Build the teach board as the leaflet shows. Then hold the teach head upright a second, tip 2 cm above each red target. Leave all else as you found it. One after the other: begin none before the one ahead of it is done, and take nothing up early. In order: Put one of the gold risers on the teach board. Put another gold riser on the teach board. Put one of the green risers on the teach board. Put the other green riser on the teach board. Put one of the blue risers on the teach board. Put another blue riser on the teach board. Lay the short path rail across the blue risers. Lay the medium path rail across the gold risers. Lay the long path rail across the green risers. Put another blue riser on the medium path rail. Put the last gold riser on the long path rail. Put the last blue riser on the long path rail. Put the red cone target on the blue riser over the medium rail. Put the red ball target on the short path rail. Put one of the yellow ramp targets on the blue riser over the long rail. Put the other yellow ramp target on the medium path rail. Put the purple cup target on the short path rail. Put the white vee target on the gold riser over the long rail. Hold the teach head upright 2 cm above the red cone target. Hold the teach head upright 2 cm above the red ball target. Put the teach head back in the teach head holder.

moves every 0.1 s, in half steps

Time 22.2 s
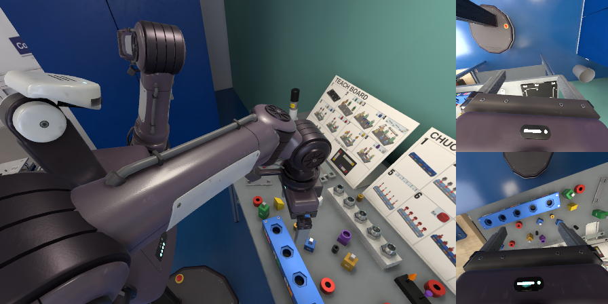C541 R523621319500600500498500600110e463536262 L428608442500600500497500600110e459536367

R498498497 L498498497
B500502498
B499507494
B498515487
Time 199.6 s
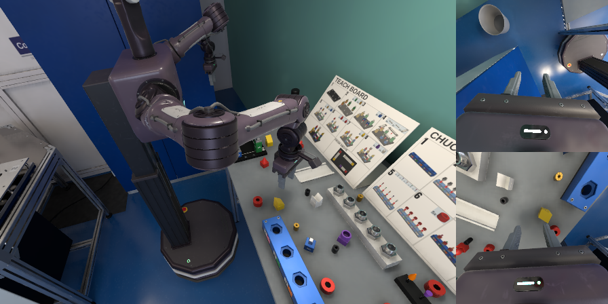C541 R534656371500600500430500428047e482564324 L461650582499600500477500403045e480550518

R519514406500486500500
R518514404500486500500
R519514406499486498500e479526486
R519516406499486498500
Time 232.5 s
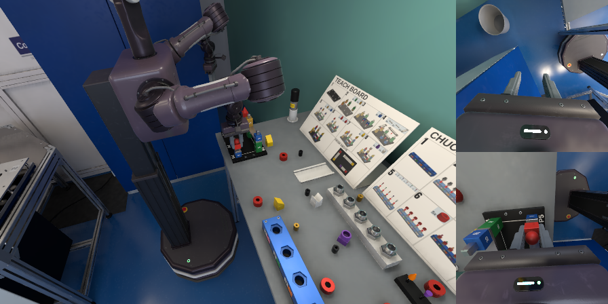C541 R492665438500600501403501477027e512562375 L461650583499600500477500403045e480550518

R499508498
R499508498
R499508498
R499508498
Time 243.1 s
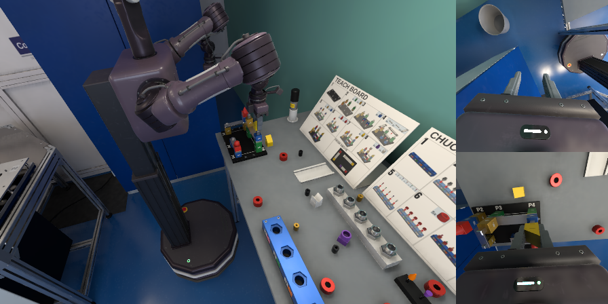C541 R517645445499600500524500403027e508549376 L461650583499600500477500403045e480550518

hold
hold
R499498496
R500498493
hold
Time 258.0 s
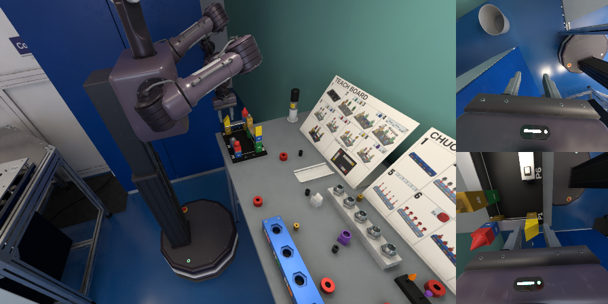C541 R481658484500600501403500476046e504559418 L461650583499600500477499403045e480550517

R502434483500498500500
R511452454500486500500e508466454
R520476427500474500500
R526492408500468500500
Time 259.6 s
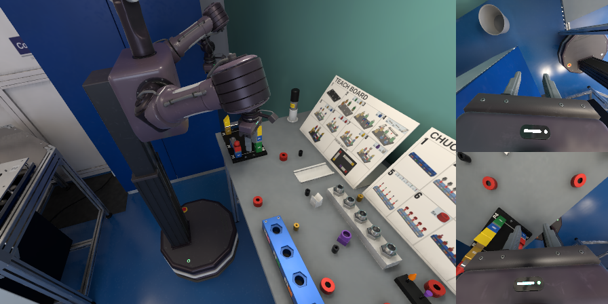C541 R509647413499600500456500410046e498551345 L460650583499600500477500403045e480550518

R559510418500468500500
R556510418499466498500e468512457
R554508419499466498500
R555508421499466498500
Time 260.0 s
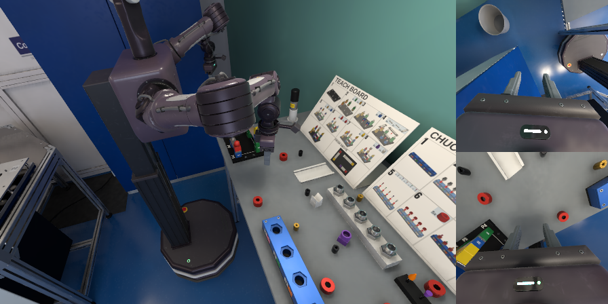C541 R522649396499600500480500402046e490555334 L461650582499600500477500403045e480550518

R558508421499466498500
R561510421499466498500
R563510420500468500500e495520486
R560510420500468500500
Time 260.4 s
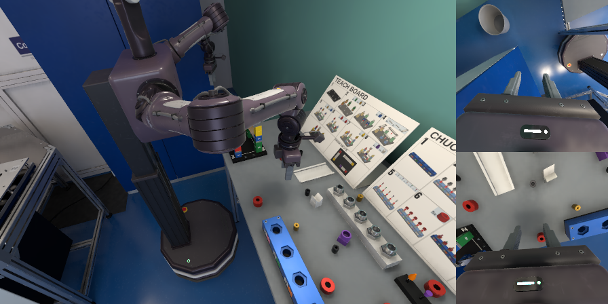C541 R536651378499600500505500400046e486559328 L461650583499600500477500403045e480550518

R558510421499466498500
R558510421499466498500e508516501
R558508421499466498500
R558508421499466498500
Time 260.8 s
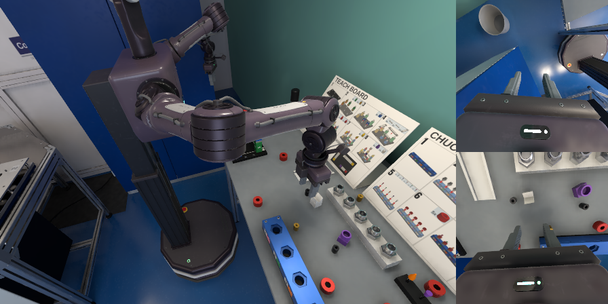C541 R549654360499600500530500405046e487562328 L461650582499600500477500403045e480550518

R558508424500466497500e523512518
R557510422499466498500
R558510421499466498500e538518531
R557510422499466498500
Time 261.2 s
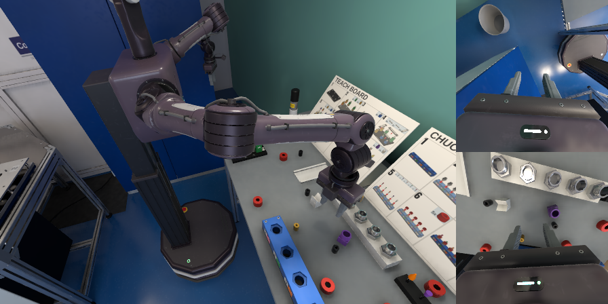C541 R563656343500600500554500416046e493565332 L461650582499600500477500403045e480550518

R549514428500468500500e542528543
R534524452499478498500
R515536474499490498500
R504542489e518536514
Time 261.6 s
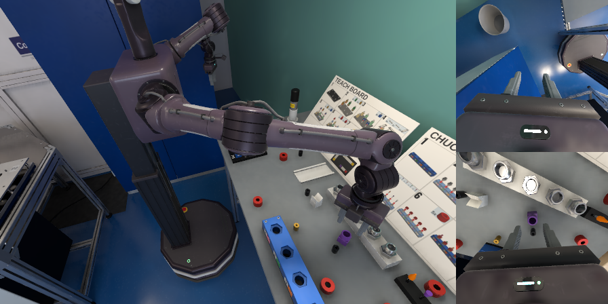C541 R571662331500600500567500426046e500570339 L461650582499600500477500403045e480550517

R497542500
R496542501
R498538501
R498526501
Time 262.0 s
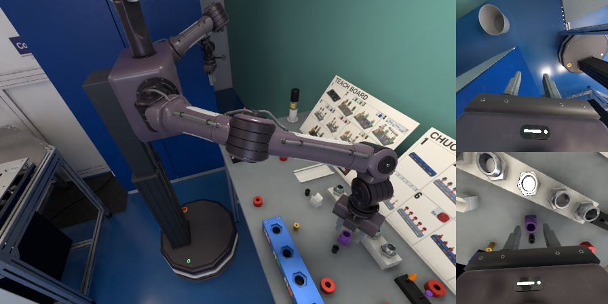C541 R571672331500600499567500426046e501576340 L461650582499600500478500403045e480550518

R498516501e508522511
hold
hold
hold
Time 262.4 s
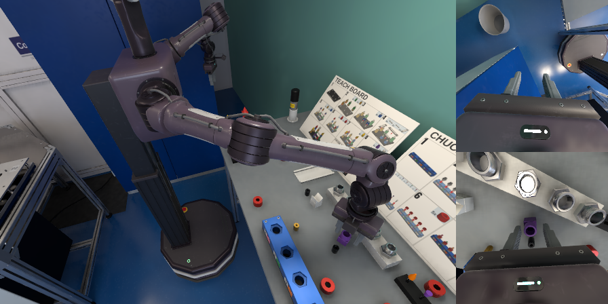C541 R572674331500600499567500426046e502579341 L461650582499600500477500403045e480550518

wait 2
R496498501
R496502501
R495512504
R494518505500502500500
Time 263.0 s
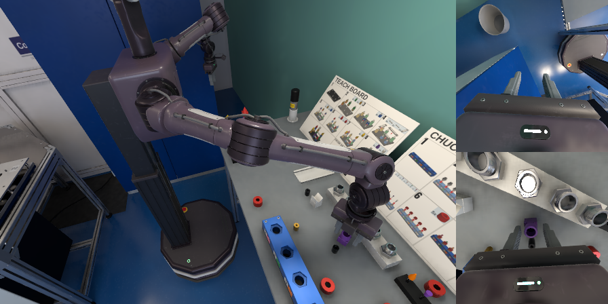C541 R571676331500600499567500426046e502579341 L461650582499600500477500403045e480550518

R494518505
R495518504
R495518504
R497514502
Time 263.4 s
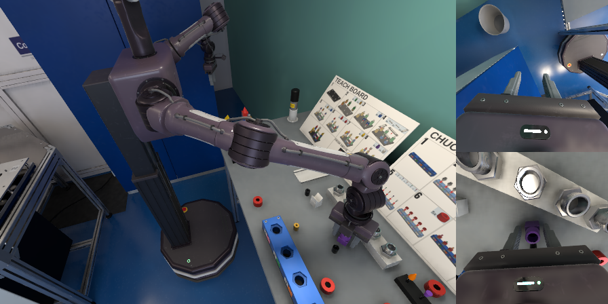C541 R571681332500600499566500425046e502582341 L461650582499600500477500403045e480550518

hold
R496498501
hold
R496496501500500500460
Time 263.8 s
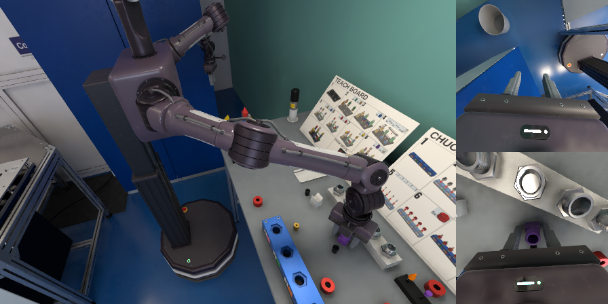C541 R571681332500600500566500425046e502582342 L461650582499600500477500403045e480550518

R497498500500500500460
R497498500500500500460
hold
hold
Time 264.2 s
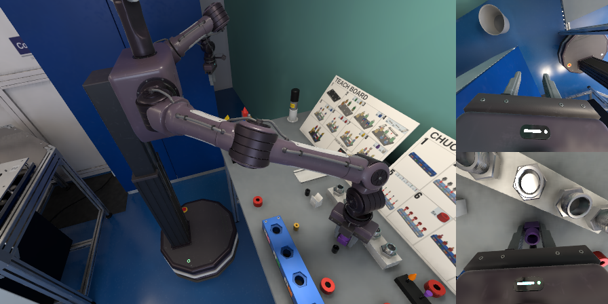C541 R571681332500600500566500425028e502582342 L461650582499600500477500403045e480550518

R496498501500500500467
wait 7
R497498502
R494496505
R494496505
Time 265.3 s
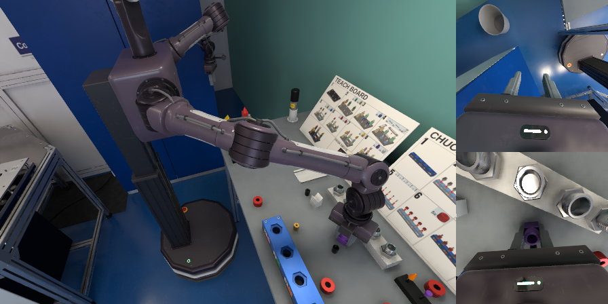C541 R571681332500600500566500425027e502582342 L461650582499600500477500403045e480550518

hold
hold
R497490502
R497478502
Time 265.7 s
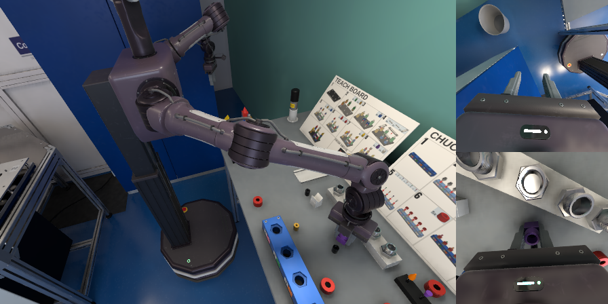C541 R571680332500600500566500425027e502582341 L461650582499600500477500403045e480550518

R496460501
R496446501
R497436500
R495432504
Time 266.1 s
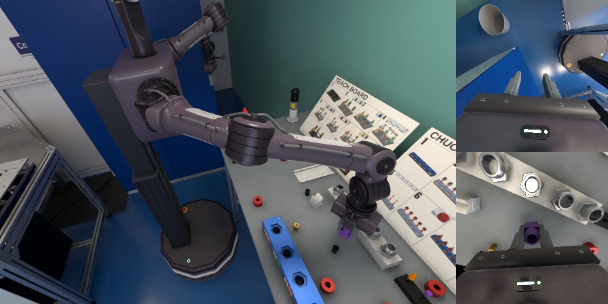C541 R571670332500600500566500425027e500576339 L461650582499600500477500403045e480550518

R486428518500502500500
R475428534500504500500
R458452557500506500500
R447478575500508500500
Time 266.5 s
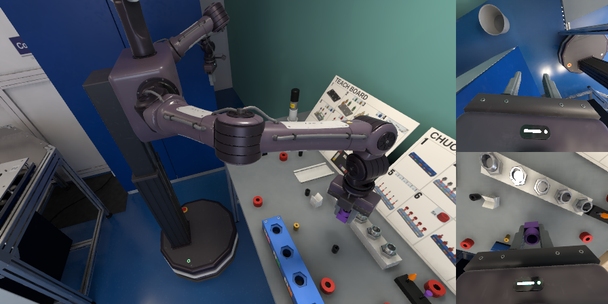C541 R566656340500600499564499423027e494570332 L461650582499600500477500403045e480550518

R443490581500510500500
R443492581501510502500e483488488
R443494581501508502500
R445492584501508502500
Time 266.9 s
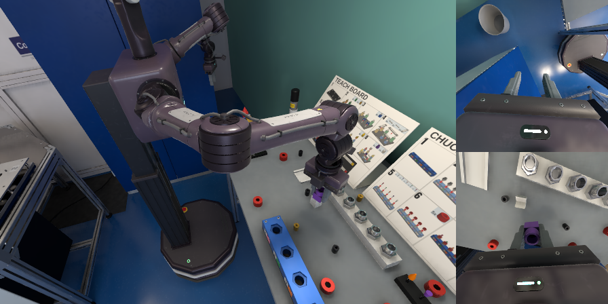C541 R555655355500600499559499419027e489569328 L461650582499600500477500403045e480550518

R445494584501510502500
R444496582500510500500e507486510
R446494581500508500500e511476514
R447492580501508502500
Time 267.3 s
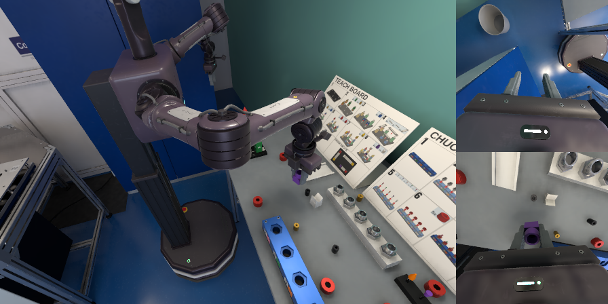C541 R542653376500600499553499415027e489566329 L461650582499600500477500403045e480550518

R445494579501510502500
R442496579500510500500e522482526
R443494578500508500500e525470534
R445492579502508499500
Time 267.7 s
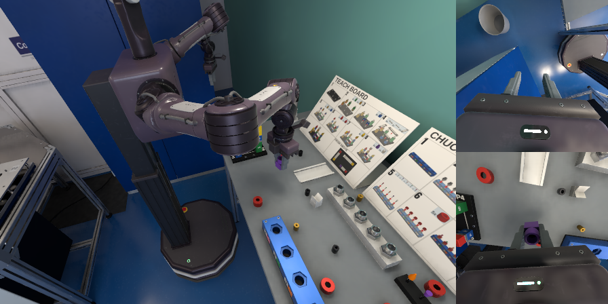C541 R530652393500600499547499412027e493562334 L461650582499600500477500403045e480550518

R443494581501508502500
R444494582501508502500e537484552
R444494582501510502500e533466563
R443492581500510500500
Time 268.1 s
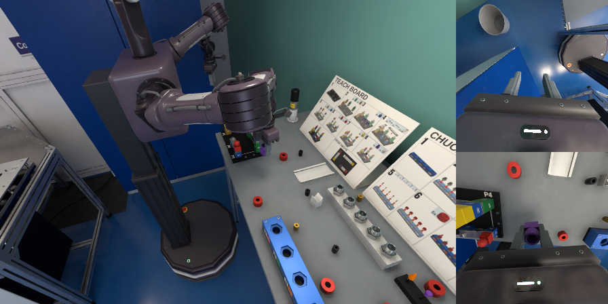C541 R519651410500600499542500409027e500557345 L461650583499600500477500403045e480550518

R442492579500508500500
R442492579503508500500e531488572
R445494579503510500500
R449494579500510500500
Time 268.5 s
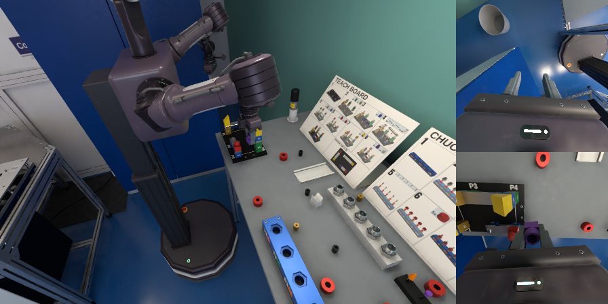C541 R507650427500600500535500406027e507554361 L461650583499600500477500403045e480549518

R446494578500510500500
R446494578500508500500
R445494579500508500500e507498590
R445498577503508500500e497486592
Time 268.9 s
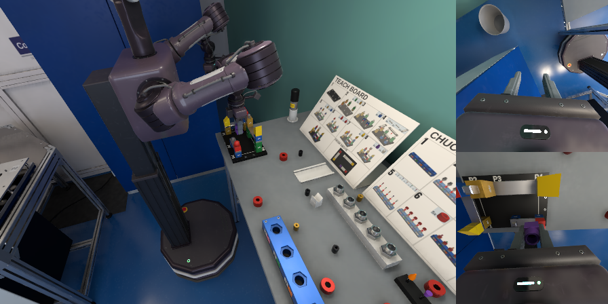C541 R494649448500600499528499404027e511554381 L461650583499600500477500403045e480550518

R456518561503508500500e493488580
R470538543
R483546520500502500500
R495542504
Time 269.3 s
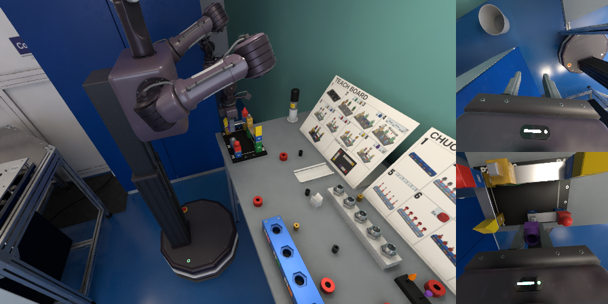C541 R487656459500600499524499403027e510555396 L460650583499600500477500403045e481550517

R499530496
R499518496
R498508497
hold
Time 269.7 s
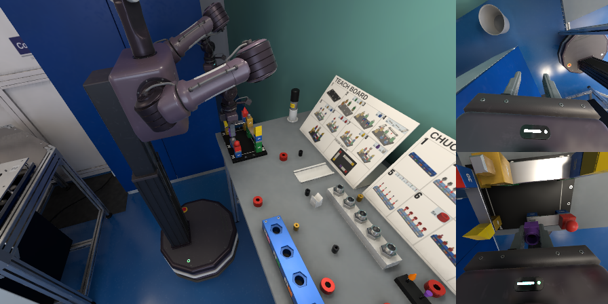C541 R487661458500600499524499403027e511558397 L461650583499600500477500403045e480550517

hold
hold
hold
hold
R499498496
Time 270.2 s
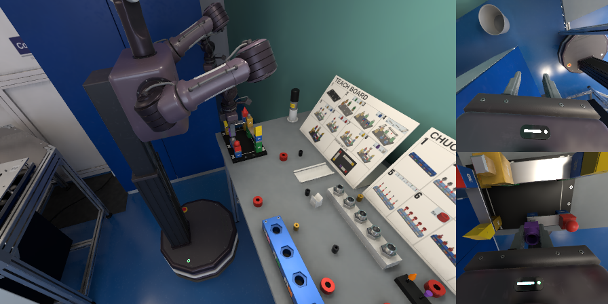C541 R487661458500600499524499403027e511558397 L461650583499600500477500403045e480550517

R501498494
hold
hold
R498500497
R499504496
